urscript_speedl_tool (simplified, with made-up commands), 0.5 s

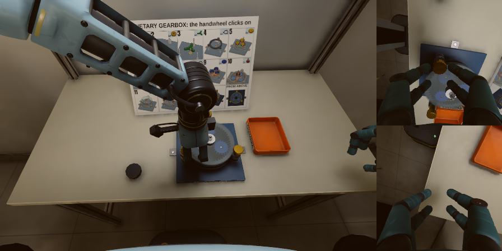R 424 400 185, 0 100 0, -37 0 93, 27, tips 19 -22 131, 19 22 131, -19 22 131, -19 -22 131. L 10 438 223, 0 100 0, -17 0 98, 30, tips 19 23 131, 19 -23 131, -19 -24 131, -19 24 131. Base. Head -1 56. Camera 537, 0 83 56, 100 0 0

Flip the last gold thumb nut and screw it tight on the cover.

right: speedl(in_tool([0.000, 0.000, 0.000, 0.00, 0.00, 0.00]), a=5)
right: rq_move(192)
right: set_thumb([0.000, 0.000, 0.000])
right: set_index([0.000, 0.000, 0.000])
right: set_middle([0.000, 0.000, 0.000])
right: set_ring([0.000, 0.000, 0.000])
left: speedl(in_tool([0.003, -0.010, 0.000, 0.00, 0.00, 0.57]), a=5)
left: rq_move(204)
left: set_thumb([0.002, -0.004, 0.000])
left: set_index([0.000, 0.009, 0.000])
left: set_middle([0.000, 0.020, 0.000])
left: set_ring([0.000, -0.017, 0.000])
set_base([0.000, 0.000, 0.000])
set_head([0.00, 0.00])
